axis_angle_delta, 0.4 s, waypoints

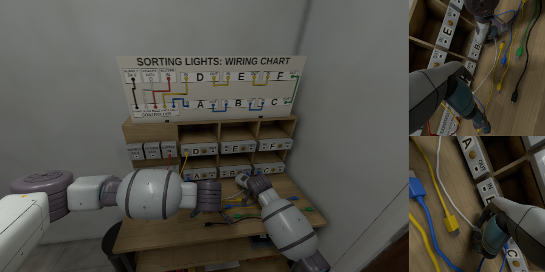R 776 -244 3, 30 -37 -88, 86 50 8, 3, tips 24 40 133, 27 73 135, 9 53 88. L 611 14 112, 20 43 -88, -91 42 0, 85, tips 21 14 152, 21 -129 153, 9 -54 93. Base. Head 0 29. Camera 156 0 695, 88 0 -48, 0 -100 0

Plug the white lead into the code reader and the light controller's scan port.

right position: 0.0 0.0 0.9; rotation: -0.97 -0.23 0.01 0.1; gripper: 0.0; thumb: 0.0 0.1 0.0; index: 0.0 -0.2 -0.1; middle: 0.0 0.0 -0.6
left position: 0.0 0.0 0.0; gripper: 8.5; thumb: 0.0 0.0 0.0; index: 0.0 0.0 0.0; middle: 0.0 0.0 -0.1
base: 0.0 0.0 0.0
